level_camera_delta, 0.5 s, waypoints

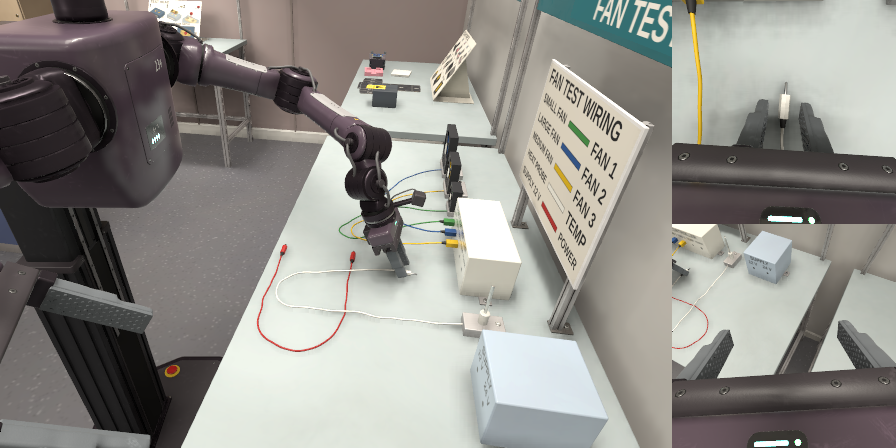R -138 246 184, 77 59 24, 35 -8 -93, 110. L 155 565 704, 42 90 -12, -26 0 -97, 32. Base. Camera 587, 1 55 84, 100 -2 0

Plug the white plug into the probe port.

R500500500 L502504499499500500468 B500500500
